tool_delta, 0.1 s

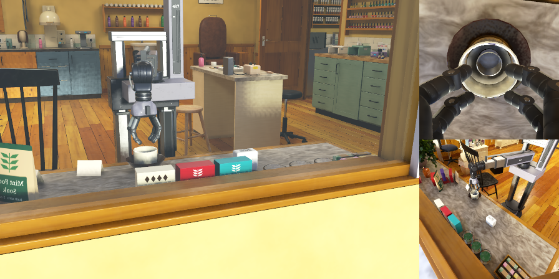R -243 405 1500, 0 100 0, 88 0 47, 36, tips 18 -26 146, 18 26 146, -18 26 146, -18 -27 146. Camera 537, 0 26 97, 100 0 0

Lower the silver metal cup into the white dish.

R500500472500500500501t500500500i500500500m500501500r500500500
